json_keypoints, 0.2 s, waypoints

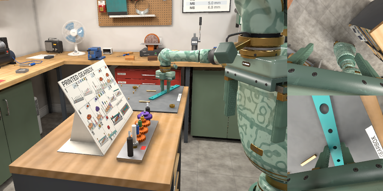R 181 -730 24, 0 0 -100, -57 82 0, 29. L 486 304 295, 0 0 -100, 0 -100 0, 110. Base. Camera 812 644 490, -32 -89 -31, -94 34 -3
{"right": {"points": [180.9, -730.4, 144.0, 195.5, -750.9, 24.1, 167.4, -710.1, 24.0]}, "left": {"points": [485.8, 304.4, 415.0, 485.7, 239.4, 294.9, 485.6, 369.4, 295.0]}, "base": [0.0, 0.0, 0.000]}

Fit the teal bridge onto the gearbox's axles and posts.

{"right": {"points": [181.2, -729.7, 158.6, 192.8, -745.8, 38.6, 170.5, -713.4, 38.6]}, "left": {"points": [485.6, 304.7, 415.0, 485.6, 239.7, 295.0, 485.5, 369.7, 295.0]}, "base": [0.0, 0.1, 0.000]}
